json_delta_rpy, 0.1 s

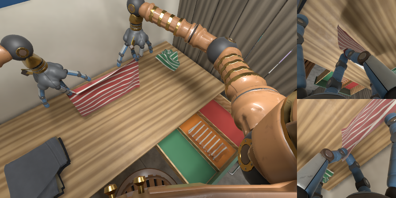R 782 -120 1139, -3 8 -100, 93 38 1, 0, tips 0 -10 180, 116 0 177, -1 9 180, -115 0 177. L 623 261 1141, 5 -13 -99, 93 38 0, 0, tips 0 9 181, 116 0 177, 0 -7 182, -115 0 177. Base. Head -15 57. Camera 107 -16 1736, 52 -14 -84, -26 -97 0

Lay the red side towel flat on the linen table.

{"right": {"position": {"x": -1.5, "y": -0.7, "z": -10.8}, "rotation": {"roll": 0.1, "pitch": -0.9, "yaw": 0.5}}, "left": {"position": {"x": -2.4, "y": -0.7, "z": -9.8}, "rotation": {"roll": 1.0, "pitch": -0.2, "yaw": 0.5}}}
